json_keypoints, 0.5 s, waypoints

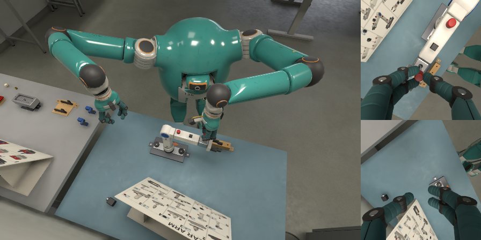R 324 -367 303, 1 1 -100, -61 79 0, 24, tips 0 -21 145, 12 20 147, -12 20 147. L 419 -15 278, 2 -7 -100, -99 -13 -1, 4, tips 0 11 144, 12 -10 146, -12 -10 146. Base. Camera 767 -138 967, -52 4 -85, 10 100 -1
{"right": {"points": [322.6, -367.6, 423.0, 337.3, -384.1, 303.0, 310.4, -349.2, 303.1], "thumb": [0.0, -21.0, 145.4], "index": [11.5, 20.3, 146.7], "middle": [-11.5, 19.9, 146.7]}, "left": {"points": [416.8, -5.8, 397.6, 406.7, -16.3, 277.9, 430.5, -13.2, 278.0], "thumb": [0.0, 11.2, 144.4], "index": [11.5, -10.3, 146.3], "middle": [-11.5, -9.6, 146.1]}, "base": [0.0, 0.0, 0.000]}

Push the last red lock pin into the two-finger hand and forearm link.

{"right": {"points": [323.4, -367.1, 422.8, 337.2, -383.9, 302.7, 310.1, -348.7, 302.9], "thumb": [0.0, -20.8, 145.5], "index": [11.5, 20.5, 146.7], "middle": [-11.5, 20.6, 146.6]}, "left": {"points": [417.9, -8.2, 380.1, 407.8, -17.9, 260.5, 427.7, -15.3, 260.3], "thumb": [0.0, 2.9, 140.4], "index": [11.5, -2.5, 143.4], "middle": [-11.5, -2.9, 143.4]}, "base": [-0.3, 0.3, 0.000]}
